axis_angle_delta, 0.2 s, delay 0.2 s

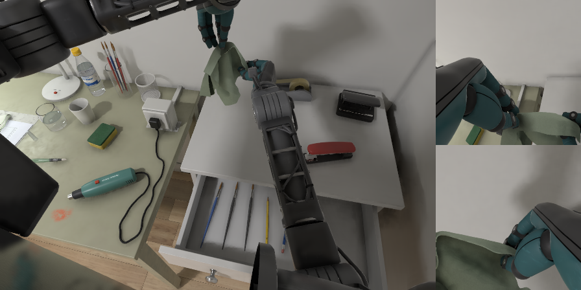R 657 -68 1069, 54 77 -34, 82 -57 0, 0, tips 15 44 122, 21 55 125, 4 55 124, -12 51 122. L 633 -14 1165, 0 1 -100, -76 -65 0, 0, tips 15 -37 126, 21 -50 126, 4 -51 126, -13 -47 122. Base. Camera 70 -158 1523, 57 17 -80, 22 -97 -5

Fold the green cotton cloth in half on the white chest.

right position: -0.3 -0.5 0.4; rotation: -0.59 0.22 0.77 7.6; thumb: 0.1 0.6 -0.2; index: -0.1 -0.7 -0.2; middle: 0.0 -0.1 -0.1; ring: 0.0 0.0 0.0
left position: 0.3 0.1 -0.2; rotation: -0.03 0.00 -1.00 13.8; thumb: 0.2 -2.0 -0.7; index: -0.1 0.9 -0.4; middle: 0.0 0.5 -0.3; ring: 0.0 0.0 0.0
base: 0.0 0.0 0.0
